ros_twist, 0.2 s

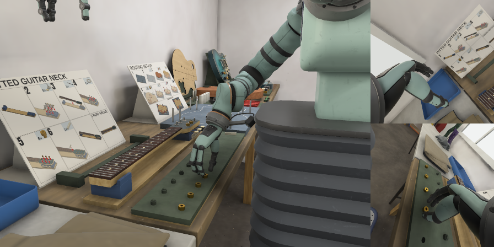R 279 46 23, 0 0 -100, 51 86 0, 22, tips 13 22 104, 20 56 105, 5 56 105. L 501 255 389, 0 0 -100, -100 0 0, 70, tips 12 2 105, 18 -80 105, 3 -81 105. Base. Camera 77 774 329, 32 -92 -24, -94 -33 0

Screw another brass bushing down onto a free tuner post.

right_twist: {linear: {x: 0.001, y: 0.000, z: -0.018}, angular: {x: 0.00, y: 0.00, z: 0.00}}
right_gripper: {position: 0.019}
right_thumb: {thumb_x: 0.000, thumb_y: 0.000, thumb_z: 0.000}
right_index: {index_x: 0.000, index_y: 0.000, index_z: 0.000}
right_middle: {middle_x: 0.000, middle_y: 0.000, middle_z: 0.000}
left_twist: {linear: {x: 0.000, y: 0.000, z: 0.000}, angular: {x: 0.00, y: 0.00, z: 0.00}}
left_gripper: {position: 0.070}
left_thumb: {thumb_x: 0.000, thumb_y: 0.000, thumb_z: 0.000}
left_index: {index_x: 0.000, index_y: 0.000, index_z: 0.000}
left_middle: {middle_x: 0.000, middle_y: 0.000, middle_z: 0.000}
cmd_vel: {linear: {x: 0.000, y: 0.000}, angular: {z: 0.00}}
